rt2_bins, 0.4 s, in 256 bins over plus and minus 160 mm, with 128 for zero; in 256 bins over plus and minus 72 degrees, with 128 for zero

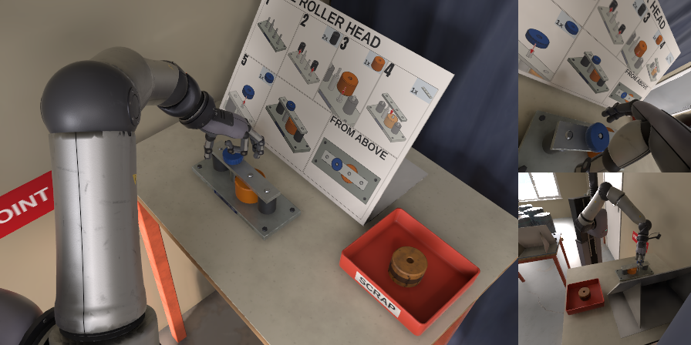R 540 -127 84, 1 0 -100, 38 -92 0, 75, tips 12 -4 104, 20 83 106, 5 83 106, -8 34 55. Base. Camera -60 -356 747, 64 19 -75, 28 -96 0

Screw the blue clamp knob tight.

0 127 128 148 128 128 130 19 128 128 128 128 128 128 128 128 128 128 128 128 128 128 128
